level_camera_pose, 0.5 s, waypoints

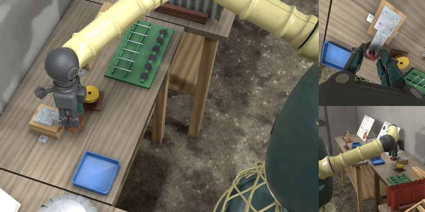R -204 1170 756, 0 100 0, 12 0 99, 40. Camera 1277, 3 83 56, 100 -4 0
R449793439500600500512500599040

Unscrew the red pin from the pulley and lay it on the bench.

R449792440500600500592500540040
